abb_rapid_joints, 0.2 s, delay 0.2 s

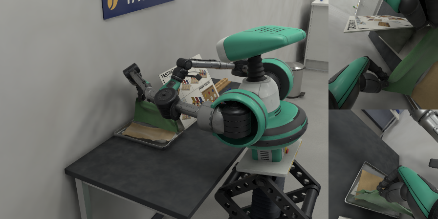R joints 87 52 -70 112 93 -65 -24, 479 -78 962, 13 -4 -99, 19 98 -1, 0, tips 13 42 124, 24 49 125, 2 49 125, -10 43 56, -22 42 51. L joints 94 -6 -65 32 93 -67 -77, 661 -115 963, 35 -7 -93, 20 98 0, 0, tips 15 -39 125, 23 -49 125, 8 -50 126, -10 -42 56, -22 -42 51. Torso joints 212. Base. Camera -282 1267 1676, 46 -78 -42, -87 -49 -3
T_ROB_R: MoveAbsJ [86.6,52.2,-70.2,112.3,93.2,-65.4,-24.0], vmax, fine, tool0;
T_ROB_R: g_MoveTo 0.0;
T_ROB_R: Set_thumb [12.9,42.1,124.3];
T_ROB_R: Set_index [24.0,48.9,125.2];
T_ROB_R: Set_middle [1.7,49.3,125.1];
T_ROB_R: Set_ring [-9.9,43.2,55.7];
T_ROB_R: Set_little [-21.8,41.7,50.6];
T_ROB_L: MoveAbsJ [94.0,-6.1,-64.8,32.0,93.3,-67.3,-77.2], vmax, fine, tool0;
T_ROB_L: g_MoveTo 0.0;
T_ROB_L: Set_thumb [15.0,-39.0,125.4];
T_ROB_L: Set_index [22.7,-49.3,125.4];
T_ROB_L: Set_middle [8.3,-49.7,126.1];
T_ROB_L: Set_ring [-10.4,-42.4,56.2];
T_ROB_L: Set_little [-21.9,-41.9,51.0];
Set_torso [212.2];
Set_base [0.0,0.0,0.0];

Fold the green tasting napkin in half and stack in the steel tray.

T_ROB_R: MoveAbsJ [85.1,49.3,-71.1,110.1,94.1,-65.0,-29.4], vmax, fine, tool0;
T_ROB_R: Set_thumb [17.3,65.0,114.2];
T_ROB_R: Set_index [20.6,38.3,120.5];
T_ROB_R: Set_middle [4.6,38.9,119.2];
T_ROB_R: Set_ring [-10.3,42.8,55.7];
T_ROB_R: Set_little [-21.4,41.5,50.9];
T_ROB_L: MoveAbsJ [92.3,1.7,-70.4,42.8,95.0,-63.4,-69.4], vmax, fine, tool0;
T_ROB_L: Set_thumb [17.1,-64.9,114.9];
T_ROB_L: Set_index [19.9,-37.5,120.4];
T_ROB_L: Set_middle [4.4,-37.7,119.1];
T_ROB_L: Set_ring [-10.5,-41.9,56.3];
T_ROB_L: Set_little [-21.3,-41.5,50.9];
Set_base [0.1,0.0,0.0];
